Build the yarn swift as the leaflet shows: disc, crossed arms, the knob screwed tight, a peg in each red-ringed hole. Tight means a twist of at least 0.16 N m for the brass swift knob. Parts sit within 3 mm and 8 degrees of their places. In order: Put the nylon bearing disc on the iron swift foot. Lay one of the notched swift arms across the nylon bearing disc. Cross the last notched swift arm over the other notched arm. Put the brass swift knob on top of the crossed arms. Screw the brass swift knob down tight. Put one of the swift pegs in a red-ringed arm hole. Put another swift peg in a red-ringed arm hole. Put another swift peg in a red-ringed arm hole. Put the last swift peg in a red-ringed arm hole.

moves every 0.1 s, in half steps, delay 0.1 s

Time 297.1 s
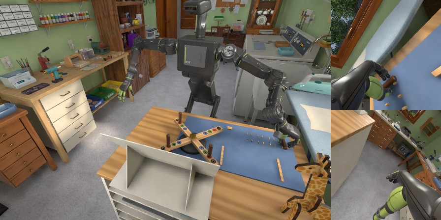C534 R422663535500600500446500416096t515488623i521606624m504606625r487607622l472604602e442581624 L651662402514597519406507534023t515473625i524435626m507434625r490460566l478461559e655602470

Lt500495500i500506500m500506500
Lt500500499i500506500m500506500
Li500501500m500506500
Lt500495499i499502499m500501499
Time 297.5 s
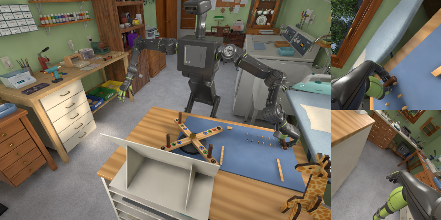C534 R422663535500600500446500416096t515488623i521606624m504606625r487607622l472604602e442581624 L651662402514597519406507534015t515471624i524441626m507441626r490460566l478461559e655602470

Lt501489498i499503498m499501498r500500498l501500499
Lt501486497i499505498m499503498r500500497l501500497
Lt501488497m499505498r500500497
Li499506498m500505498r500500497l501500497
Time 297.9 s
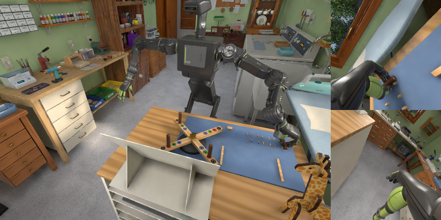C534 R422663535500600500446500416096t515488623i521606624m504606625r487607622l472604602e442581624 L651662402514597519406507534013t515468624i524440625m506440625r490460564l479461558e655602470

Lt501490497r500500497
Lr500500497l500500498
Lr500500497l500500498
Le498512504
Lr500499497l500499498e496522506
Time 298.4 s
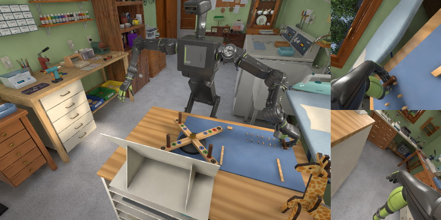C534 R422663535500600500446500416096t515488623i521606624m504606625r487607622l472604602e442581624 L651662402514597519406507534013t515468624i524440625m506440625r491460559l479461554e655602470

Le494528508
Le494530508
Lr499499499l500499499e492530508
Le490532508
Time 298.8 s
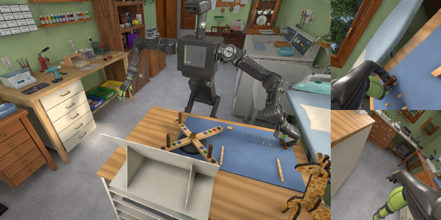C534 R422663535500600500446500416096t515488623i521606624m504606625r487607622l472604602e442581624 L651662402514597519406507534013t515468624i524440625m506441625r491459557l479460552e654607471

L502496502
L500496502r500498499l500499499e496512504
L500488502
L500486502
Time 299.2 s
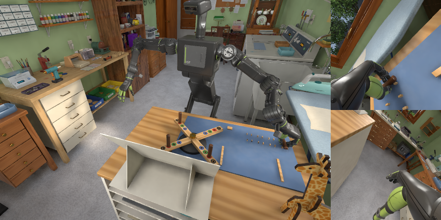C534 R422663535500600500446500416096t515488623i521606624m504606625r487607622l472604602e442581624 L651662402514597519406507534013t515468624i524440625m506441625r490458556l478458551e652612472

L502484500
L500482500
L500478500
L500476502
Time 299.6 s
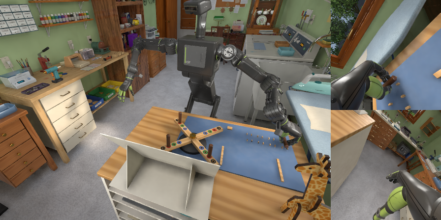C534 R422663535500600500446500416096t515488623i521606624m504606625r487607622l472604602e442581624 L651658402514597519406507534013t515468624i524440625m506441625r490457556l478458551e653611472

L500474502
L500474502
L492474504498502504500
L482472507494504508500
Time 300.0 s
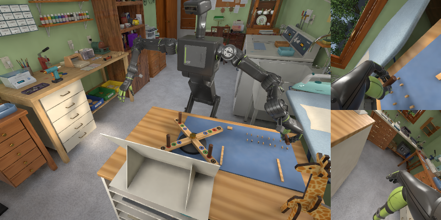C534 R422663535500600500446500416096t515488623i521606624m504606625r487607622l472604602e442581624 L650653402514597519406507534013t515468624i524440625m506441625r490457556l478458551e653609472

L470472511488508512500
L461470515485512517500
L455472520483514521500
L453470518483512521500
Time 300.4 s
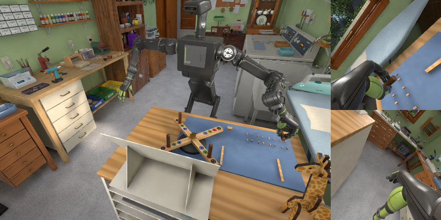C534 R422663535500600500446500416096t515488623i521606624m504606625r487607622l472604602e442581624 L644649404506599511408502540013t515468624i524440625m506441625r490457556l478458551e658606475

L453472518483512521500
L453472516483514523500
L453472518483514523500e521494525
L453472518483512521500
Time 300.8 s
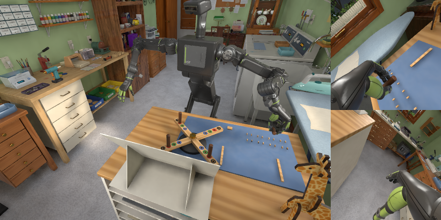C534 R422663535500600500446500416096t515488623i521606624m504606625r487607622l472604602e442581624 L632642407489599496414493550013t515468624i524440625m506441625r490457556l478458551e663604480

L453474518483512521500
L453476516483514521500
L453474516483514521500
L453474516481514521500
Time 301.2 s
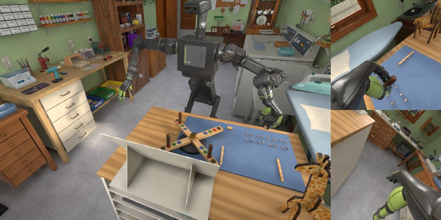C534 R422663535500600500446500416096t515488623i521606624m504606625r487607622l472604602e442581624 L621636410474595485421487560013t515468624i524440625m506441625r490457556l478458551e665608485

L453476516483514521500
L453478516483514521500
L453482516483512523500
L454488514483512523500e493536528
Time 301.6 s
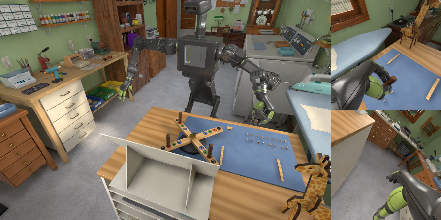C534 R422663535500600500446500416096t515488623i521606624m504606625r487607622l472604602e442581624 L610631413458587476429485569013t515468624i524440625m506441625r490457556l478458551e664615490

L454492514481514521500e493536530
L454496514481514521500e489538532
L452496514483512521500
L452498514483514521500
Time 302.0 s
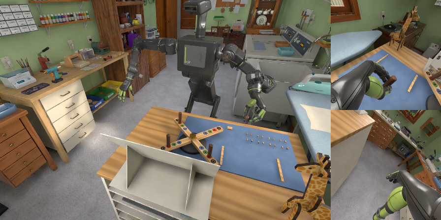C534 R422663535500600500446500416096t515488623i521606624m504606625r487607622l472604602e442581624 L599629416442576470439484578013t515468624i524440625m506441625r490457556l478458551e662623496

L452500514481514521500
L452498514481514521500
L452498514483514523500
L452498514483512523500
